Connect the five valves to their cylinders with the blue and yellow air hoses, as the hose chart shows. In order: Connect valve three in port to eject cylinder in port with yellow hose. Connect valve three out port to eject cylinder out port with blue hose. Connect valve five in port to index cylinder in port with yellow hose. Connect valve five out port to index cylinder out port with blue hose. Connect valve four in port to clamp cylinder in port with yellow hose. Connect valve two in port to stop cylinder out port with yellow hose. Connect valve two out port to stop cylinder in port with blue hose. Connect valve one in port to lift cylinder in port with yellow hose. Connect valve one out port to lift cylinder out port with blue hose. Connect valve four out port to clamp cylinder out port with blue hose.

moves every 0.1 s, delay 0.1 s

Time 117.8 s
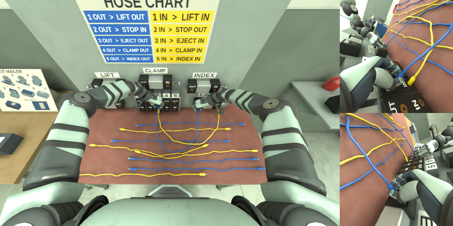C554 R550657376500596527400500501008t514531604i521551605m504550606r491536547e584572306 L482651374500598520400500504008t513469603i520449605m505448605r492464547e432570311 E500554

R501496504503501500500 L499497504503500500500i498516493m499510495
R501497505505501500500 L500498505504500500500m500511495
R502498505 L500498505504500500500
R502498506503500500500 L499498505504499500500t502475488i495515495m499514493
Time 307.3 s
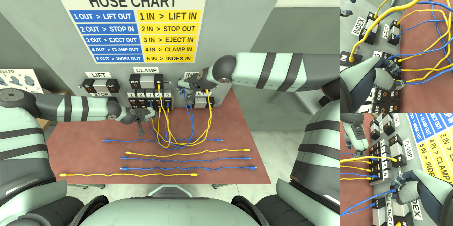C555 R520602355511598517436494576021t513523605i520556605m505556605r492534555e585531292 L474644345491598519426506434021t513477605i520444605m505444605r492466556e407555298 E500554

L497498495 B471518500
B484509500
hold
hold
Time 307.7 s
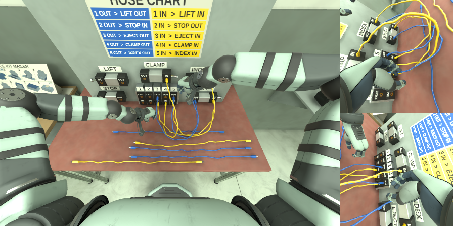C554 R521600358512597519435493576021t513523605i520556605m505556605r492534555e588531297 L476643349492598520426508434021t513477605i520444605m505444605r492466556e410555303 E500554

hold
hold
hold
hold
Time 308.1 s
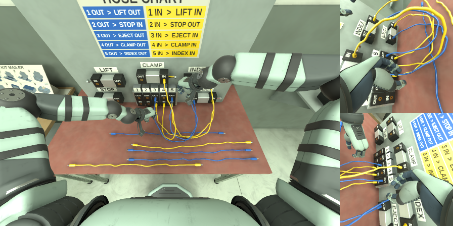C555 R520601356511598518436493576021t513523605i520556605m505556605r492534555e585531292 L474644346491598519425506434021t513477605i520444605m505444605r492466556e407555298 E500554

hold
hold
hold
R512505497500502500500 L499501497500498500500
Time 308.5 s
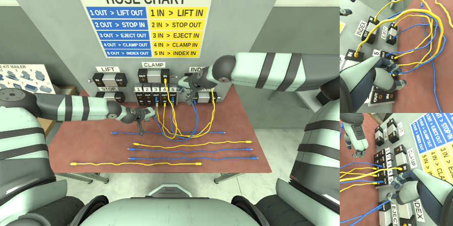C554 R520601357511598518436493576021t513523605i520556605m505556605r492534555e585531294 L475644347491598519426506434021t513477605i520444605m505444605r492466556e407555299 E500554

R522510491500504501500 L495501492500497500500
R532515487500505501500 L492502489500495499500
R540519486499507501500 L491504489499493499500
R545523487498509501500 L491505489498492499500
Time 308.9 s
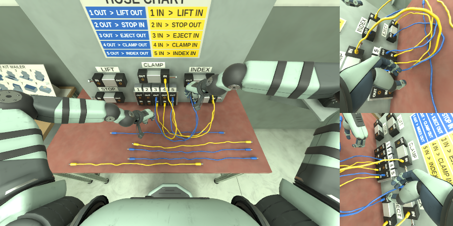C554 R531607353512598517441493580021t513523605i520556605m505556605r492534555e592533291 L472645344491598518430507429021t513477605i520444605m505444605r492466556e406555298 E500554

R546524487498510502500 L491505490498490499500
R547525486498512502500e532522482 L490505489498489498500
R547524486498514501500e529522481 L490505489499489498500
R546523485499513501500 L490505489499489499500
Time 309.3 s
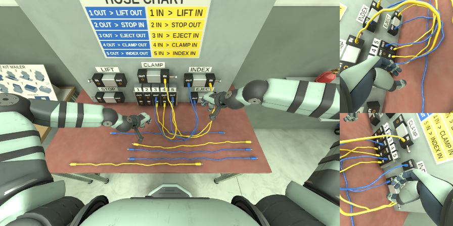C554 R551618347511599512456494589021t513523605i520556605m505556605r492534555e606541282 L467648340491599514442506419021t513477605i520444605m505444605r492466556e403557297 E500554

R545523486499512502500 L489505488498489499500
R545523486498511501500 L489506487498490499500
R546523486498510501500 L488506487499490499500
R546524486499509501500 L488506488499491499500
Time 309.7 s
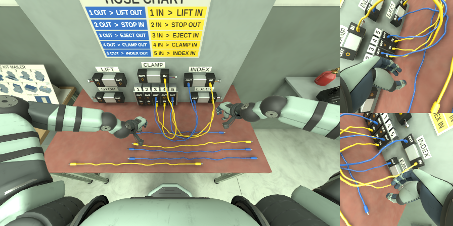C554 R572628341511599508472496596021t513523605i520556605m505556605r492534555e618550271 L462650335490599510456505410021t513477605i520444605m505444605r492466556e402558296 E500554

R545523487499507501500 L489506489499492499500
R546523486499507501500 L490505488498493499500
R546523486500507501500 L489505489499493499500
R545523486499507500500 L490505489499494499500
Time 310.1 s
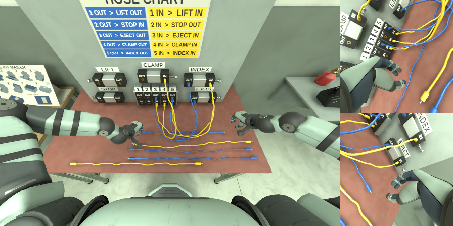C554 R592639335509599505484497599021t513523605i520556605m505556605r492534555e626562256 L458653330491599507467503406021t513477605i520444605m505444605r492466556e400559295 E500554

R545524486499507500500 L490506489499494499500
R545525486499508501500 L489508490499494499500e493509495
R543525487499507501500 L489511489499494499500
R535528489500506500500 L490515490499494499500
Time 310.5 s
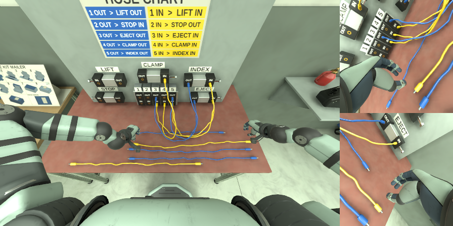C554 R613651329508600502495498600021t513523605i520556605m505556605r492534555e628573243 L453656326492600504476502403021t513477605i520444605m505444605r492466556e397562293 E500554

R527531491500505500500 L492519491499495499500
R514527495 L495521495
R503521498 L498520499
R499511499500500500500 L499512500
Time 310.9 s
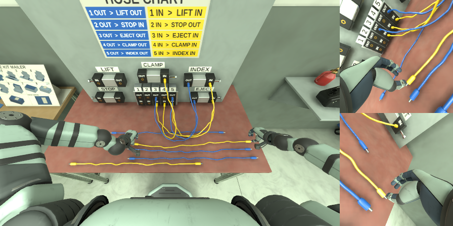C554 R622664326508600501501498600021t513522605i520556605m505556605r492534555e628573244 L451664323492600503482501402021t513477605i520444605m505444605r492466556e395568292 E500554

hold
hold
hold
hold
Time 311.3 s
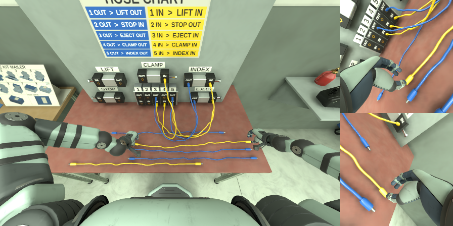C554 R622666326508600501501499600021t513522605i520556605m505556605r492534555e628572247 L451666323492600503482501402021t513477605i520444605m505444605r492466556e396570292 E500554

R499499500
L498501500
L498501500
hold
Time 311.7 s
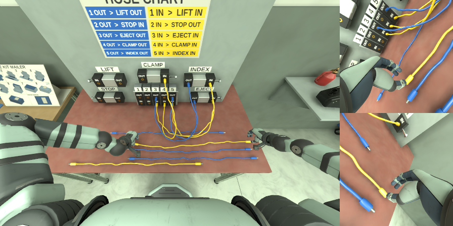C554 R622666326508600501501499600021t513523605i520556605m505556605r492534555e628571247 L450667323492600503482501402021t513477605i520444605m505444605r492466556e396570292 E500554

hold
hold
R499507498500501500500 L500507498499499500500
R499514497 L501515498498498500500
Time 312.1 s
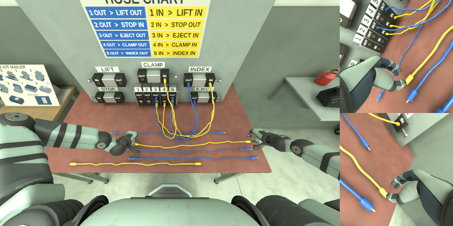C554 R622666326508600502501498600021t513523605i520556605m505556605r492534555e628572247 L450667323492600503482501402021t513477605i520444605m505444605r492466556e396570292 E500554

R499517498500501500500 L501518499
R500518498 L500517499
R499515498 L499515499
R499510499 L499511499500500500500
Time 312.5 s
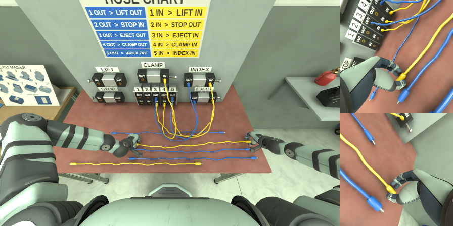C554 R622674326507600501502499600022t512522605i520556605m505556605r492534555e626571257 L451675323492600501484500401021t512478605i520445605m505444605r492466556e399575295 E500554

R499506498 L499507497
hold
Lt501501500
Rt503500500
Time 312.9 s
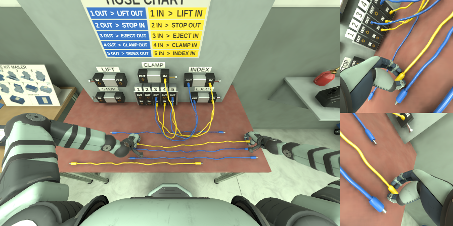C554 R622675327507600502502498600021t511522604i520556605m505556605r492534555e626571260 L451676324493600502484500401021t512477604i520444605m505444605r492466556e400575297 E500554

Rt502502500m500499500 Lt501499500m500501500
R501507498498500499500t502505500i500497500m500495500 L499507498501500501500t501496500i500504500m500504500
R501507498496500499500 L499506497503500500500m500504500e498508497
Ri500497501m500495500e499502502 Li500504500m500504500
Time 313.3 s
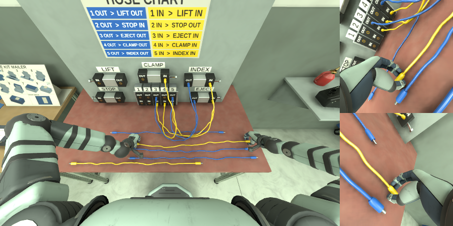C554 R622675328508600500502500600020t511521604i520554605m505554605r492534555e625571261 L452676324493600503484502401018t511476604i520445605m505446605r492466556e400576297 E500554

R501507496498500500500t501505500i500497501m500495500 Lt502497500i500504500m500505500
R501507495t501505500i500497501m500495500 Li500504500
Rt500499500i500496500m500500499 Lt501497501i500504500m500505500
Ri500495500m500501500 Lt501502501i500505500m500499500
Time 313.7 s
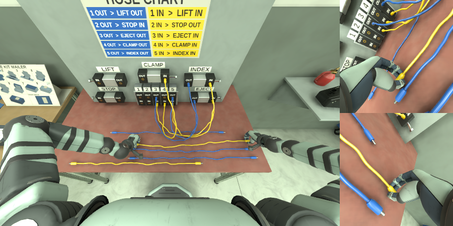C554 R622674328507600500502500600012t512526605i520551605m505549606r492534555e625571261 L451675323493600504484503401012t511475604i520450605m505450605r492466556e399576296 E500554

Ri500495500 Lt502500500i500502500m500501500
R500504493i500494500 L498503500t502494499i499502499m500503499r500500499
R500500493t501505499i499498499m500498499 L499498499500500501500t503488497i499504498m499507498r500500497
R499494494498499496500t501511497i499496497m500495497r500500498 L500492499501500504500t502483495i498507497m499507496
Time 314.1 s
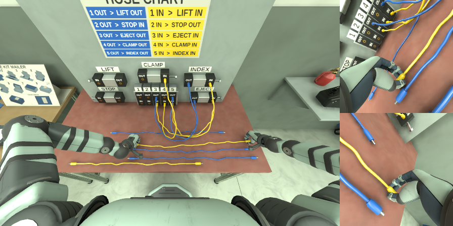C554 R622674327507600499503501600013t512524605i521548606m505551606r492534555e625571259 L451675323493600503484502401011t512475604i520452605m506452605r492466555e399576295 E500554

R498488496499500493500t502517495i498494497m500493497 L502487499502500506500t501485495r500500498
R498489498500500495500i498493497r500500497 L502489499502500504500t501485495i498508497m500507497r500500498
R498495498i498492497 L500495498i499508497r500500498
Rm499493497r500500498 Lr500500498
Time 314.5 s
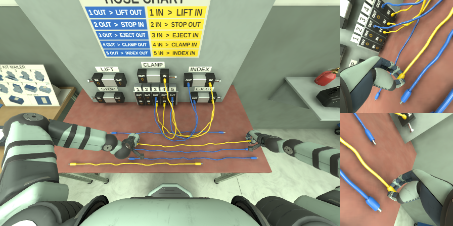C554 R622671326514599498502502600009t512527604i519548605m506549605r492534552e626570255 L451671322487599505484503401009t512473604i519452605m505452605r492466551e399575296 E500554

Rr500500498 Lr500500498
Rr500500498
Lt501485495m499508496r500499498
R499499499r500500498
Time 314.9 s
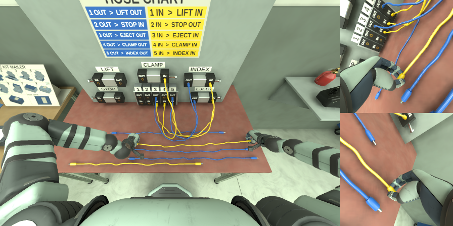C554 R622671326514599498502502600009t512527604i519548605m505549605r492534550e626570255 L451671322487599505484503401009t512473604i520452605m505452605r492466549e400575295 E500554

R498499499
Lr500499498
Rr500501499
hold
hold
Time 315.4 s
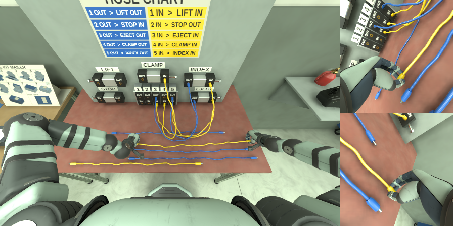C554 R621671326514599498502502600009t512527604i519548605m505549605r492534548e626570255 L451671322487599505484503401009t511473604i520452605m505452605r492464547e400575295 E500554

R497492499500500496500t502520493i499490497m499491496r500501499 L502493498500500504500t501480492i498510496m500510495
R495484499500500492500t502521492i498489496 L505486498501500508500t502479492m500511495e517505514
R494482499500500491500t502522491m500490495 L505483498502500509500t502479492e526507520
R495483499500500492500i498489495r500501499 L505483498501500508500t502479492i498510496e534506522
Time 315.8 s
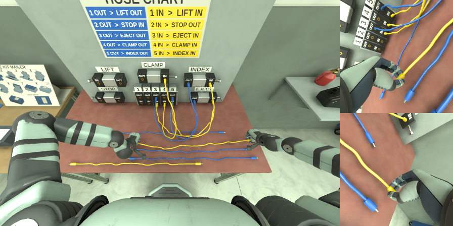C554 R620667326521598498502502600008t512527604i520548605m504549605r492535547e627569254 L453668322480598506483503401008t511473604i520452605m506452605r492464547e403576298 E500554

R495483499500500492500 L508484498501501507500e549495527
R493482499500500491500 L507483499501501508500e571469534
R488474499500499488500e499493506 L504478501502501511500e588451529
R482466499499498485500e495480519 L502472502503501513500e583451513
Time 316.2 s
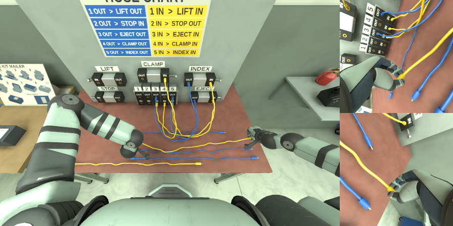C554 R618658326534594497502502600008t511527604i521547605m506549605r492536547e627568251 L455659321469595508481502402008t510473604i520453605m506452606r492464547e424570309 E500554

R471464500499495486500 L500469503503505512500e559457500
R460468499499492490500 L496471503502508511500e536460493
R453470500499490494500 L494476504501508507500t504479492m498512494e516466491
R452475500498488497500 L495483504500508503500e501472491
